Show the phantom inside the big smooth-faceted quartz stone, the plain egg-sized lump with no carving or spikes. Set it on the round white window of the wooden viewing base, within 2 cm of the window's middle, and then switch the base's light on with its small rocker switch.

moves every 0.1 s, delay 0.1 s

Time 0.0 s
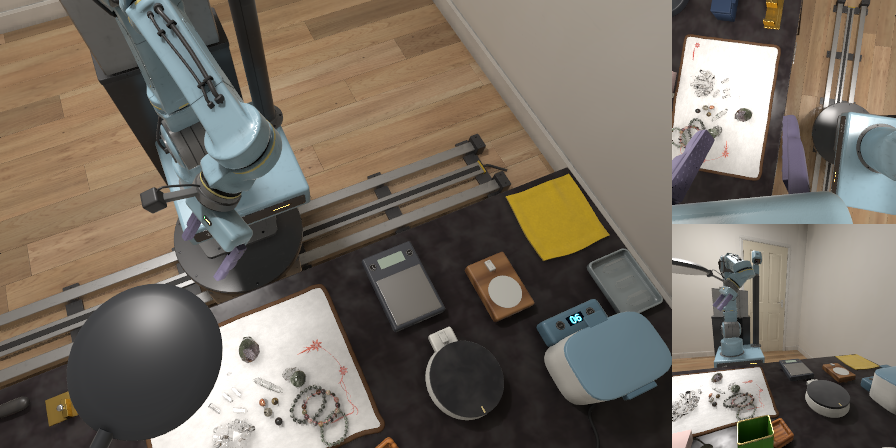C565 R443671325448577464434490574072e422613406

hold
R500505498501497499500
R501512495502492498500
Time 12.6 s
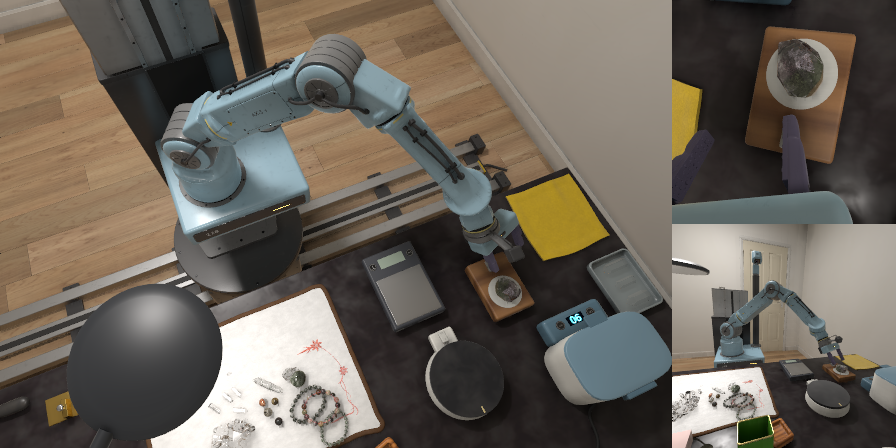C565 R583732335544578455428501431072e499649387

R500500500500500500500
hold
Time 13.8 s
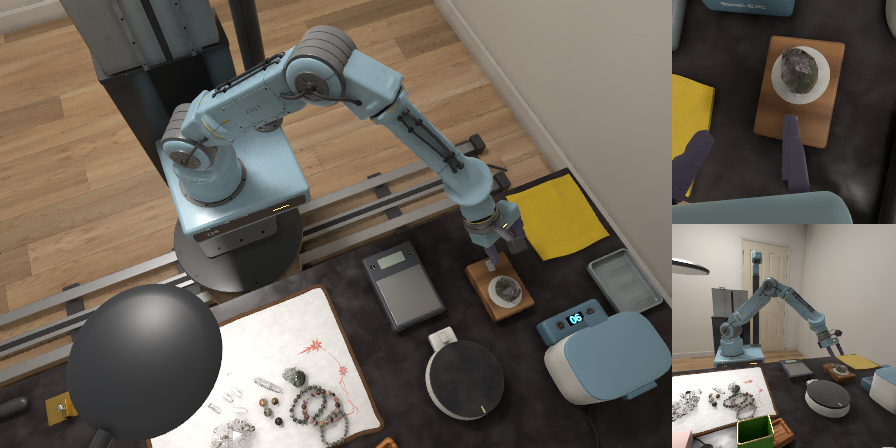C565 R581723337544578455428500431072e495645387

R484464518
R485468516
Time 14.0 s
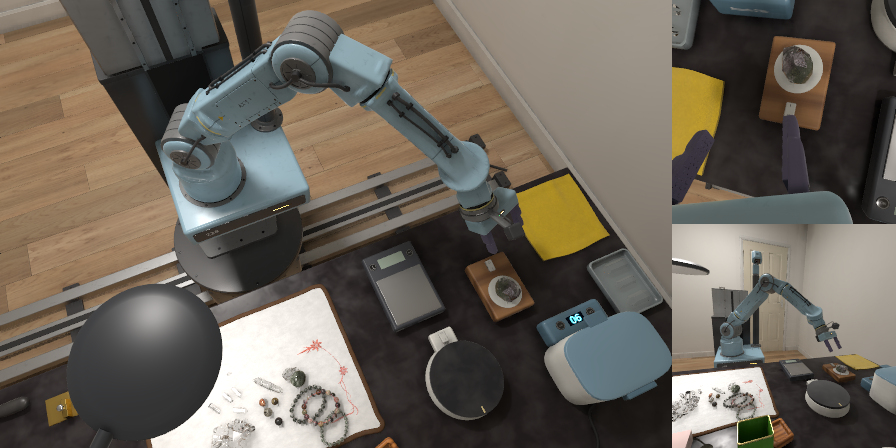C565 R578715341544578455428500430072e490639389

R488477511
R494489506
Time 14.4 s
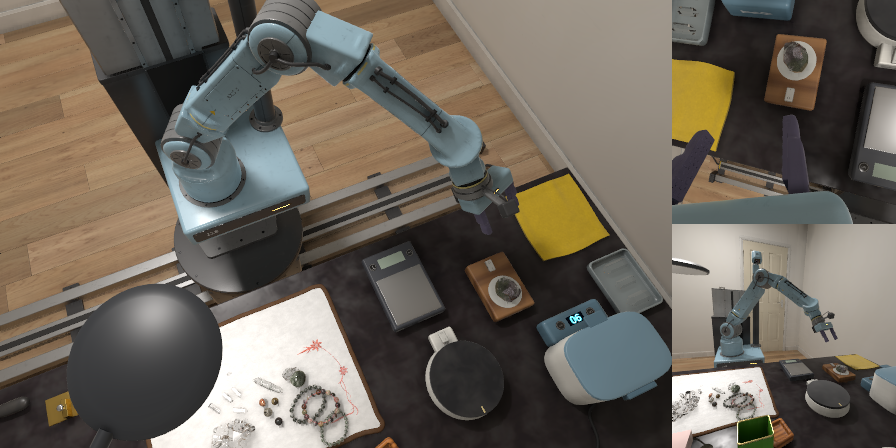C565 R573707345544578455428500430072e482633392

hold
hold
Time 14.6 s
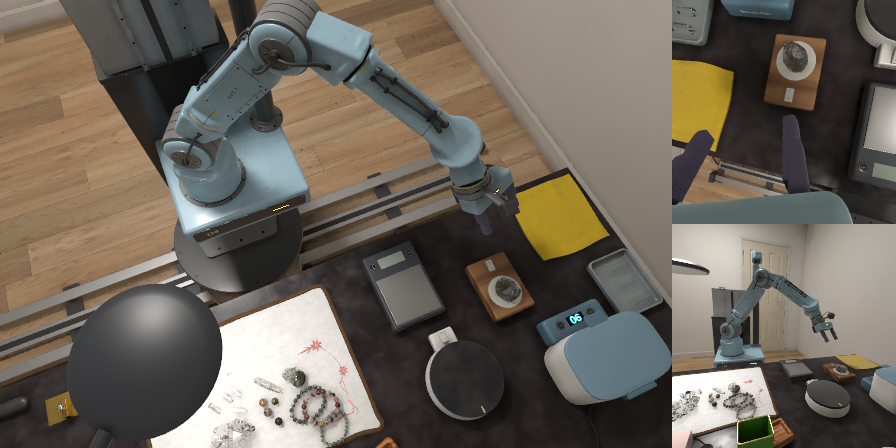C565 R573707345544578455428500430072e482633392

hold
hold
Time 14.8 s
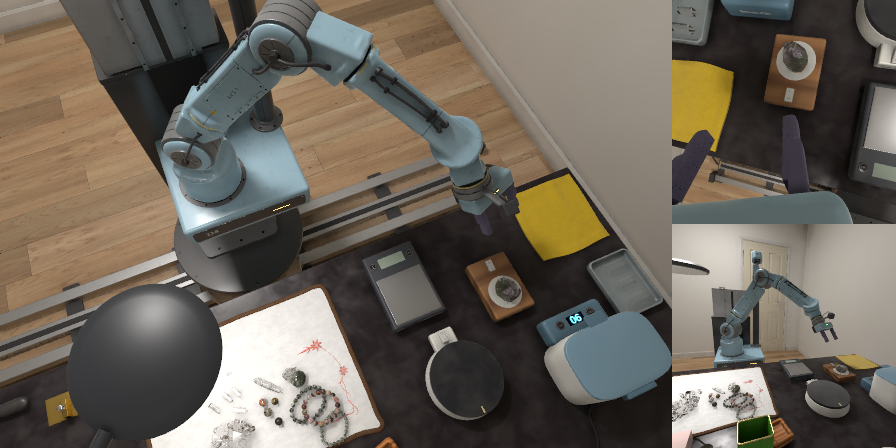C565 R573707345543578455428500430072e482633392

hold
hold
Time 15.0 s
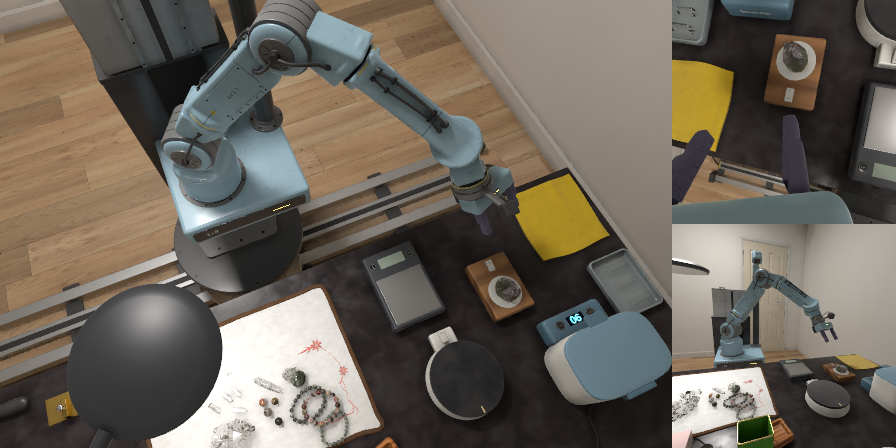C565 R573707345543578455428500430072e482633392

hold
hold
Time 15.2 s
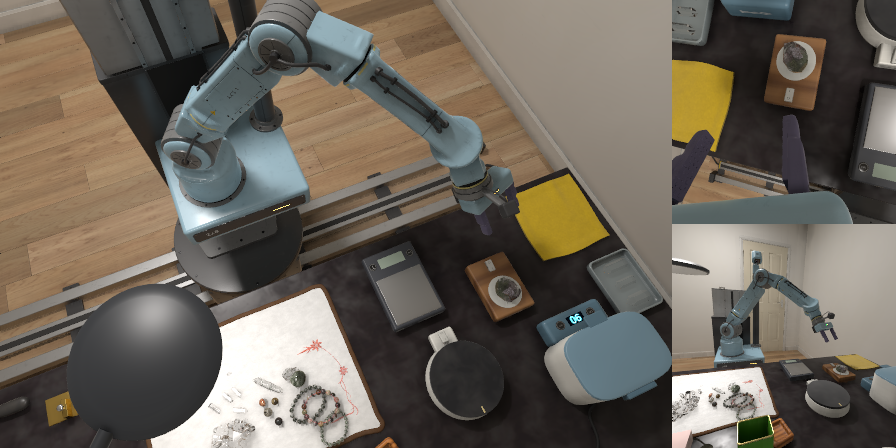C565 R573707345543578455428500430072e482633392

done
